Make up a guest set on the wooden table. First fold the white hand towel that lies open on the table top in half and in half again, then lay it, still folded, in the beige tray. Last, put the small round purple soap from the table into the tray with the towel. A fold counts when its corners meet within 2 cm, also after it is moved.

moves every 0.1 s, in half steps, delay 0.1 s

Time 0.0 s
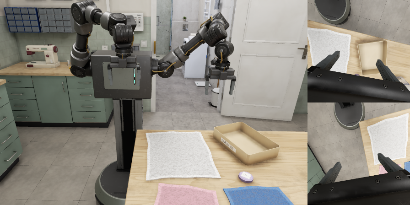C524 R466583485500600500600500499110e414508537 L579601505500600500600500498110e585523568

hold
R500496500 L500496500
R500486500e500486500 L500484500e500486500
R500470500e500470500 L499470502e500470500
R499456502e500456500 L499456502e500456500
R499446502e501454503 L499446502e497450501
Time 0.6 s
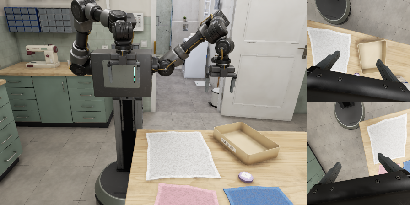C524 R466577485500600500600500499110e414503537 L579596505500600500600500498110e585518568

R499446502e501452503 L498446499e496450500
R498450499e501454503 L498450499e497452501
R498456499e500456500 L500456500e500456500
R500458500e500458500 L500456500e500458500
R502458501e500458500 L500458500e500458500
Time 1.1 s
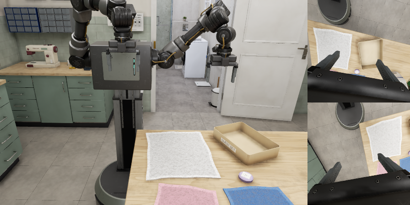C524 R466565485500600500600500499110e414491537 L579583505500600500600500498110e584505568

R499458502e500458500 L500458500e500458500
R499458502e500458500 L499460502e500460500
R500460500e498458499 L500460500e503460499
R500458500e501456498 L500458500e503458499
R498464499e499456497 L500462500e503458499
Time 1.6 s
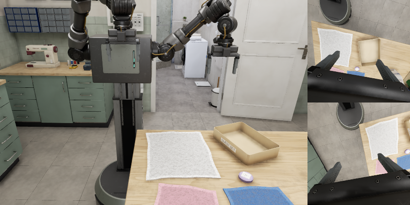C524 R466555485500600500600500499110e414482537 L579574505500600500600500498110e584497568

R500474500e499464495 L499472502e505466499
R500488500
L498498499
hold
hold
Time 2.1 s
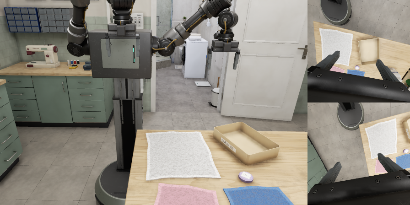C524 R466551485500600500600500499110e414476536 L579569505500600500600500498110e585490568

hold
hold
L501498503
L503500502
L509500505499498502500
L514502508498498503500
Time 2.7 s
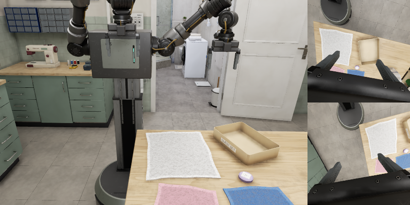C524 R466551485500600500600500499110e414476537 L579569505500600500600500498110e585491568

L521504512497496505500
R499498502 L526508515494496506500e519518530
L529510517493494508500e522522537
L532514521494494510500e526528539
L533520522493496512500e529536541
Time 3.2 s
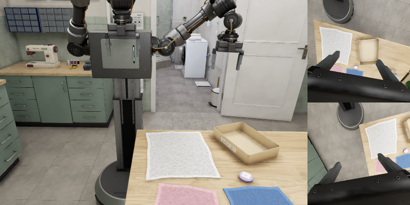C524 R466550485500600500600500499110e414475537 L585571509494600496600506502110e591496576

L534526525492496514500e533542543
L532534524492496514500
L530540525493498516500
L523548521491500518500
L517554515491500518500
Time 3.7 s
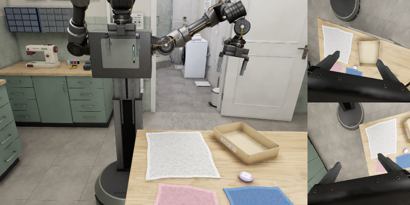C524 R466550485500600500600500499110e414475536 L594579515481597488598520504110e599510587

L508562510491504518500e533578522
L501566505490506520500e533588515
L490570497492510521500e530588504
L481570489490514520500e525584494
L470572480491516518500e522582483
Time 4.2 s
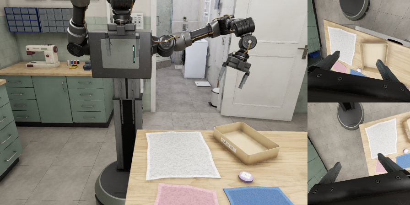C524 R466550485500600500600500499110e414475537 L594596517463591482593537496110e607531590

L462568470490520517500e517580468
L454562463491524515500e516578458
L450556459490526513500e511570451
L443550455492528509500e506558439
L443542452491530507500e501548431
